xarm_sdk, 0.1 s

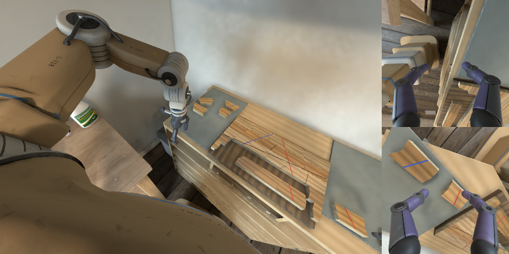R 347 -536 84, 4 2 -100, -48 87 0, 68, tips 0 -42 146, 0 42 146. L 372 220 127, -1 0 -100, 100 0 -1, 68, tips 0 43 146, 0 -42 146. Base. Camera 85 31 605, 57 28 -78, 43 -90 0
right.set_servo_cartesian([346.8, -535.9, 83.7, 179.8, 2.6, -151.0])
right.set_gripper_position(459)
right.move_thumb(0.0, -42.4, 145.9)
right.move_index(0.0, 42.3, 146.4)
left.set_servo_cartesian([372.0, 219.9, 127.3, -179.7, 0.0, 89.8])
left.set_gripper_position(460)
left.move_thumb(0.0, 42.9, 145.8)
left.move_index(0.0, -42.0, 146.3)
base.move(0.0, 0.0, 0.0)

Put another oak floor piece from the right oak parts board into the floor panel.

right.set_servo_cartesian([344.2, -563.8, 83.6, 180.3, 5.6, -136.3])
right.set_gripper_position(458)
right.move_thumb(0.0, -42.3, 146.0)
left.set_servo_cartesian([371.9, 219.8, 126.9, -179.6, 0.0, 89.8])
left.set_gripper_position(462)
left.move_index(0.0, -41.9, 146.3)
base.move(-0.1, 0.3, 0.0)
